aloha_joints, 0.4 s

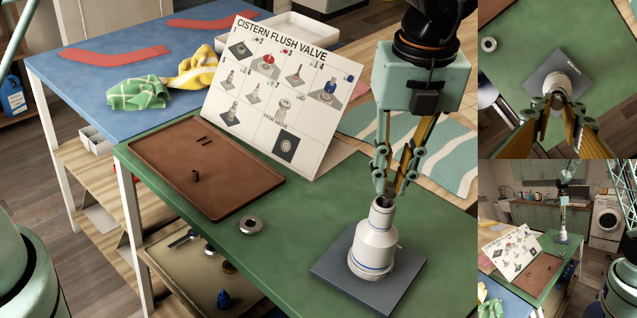R joints 38 28 106 0 46 -76, 586 -444 236, -1 0 -100, 62 -79 0, 21. Torso joints 155. Camera -86 -675 793, 60 52 -61, 66 -76 0
[0.672, 0.495, 1.858, -0.005, 0.794, -1.335, 0.12, 0.155]

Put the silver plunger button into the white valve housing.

[0.675, 0.517, 1.889, 0.004, 0.730, -1.344, 0.00, 0.155]
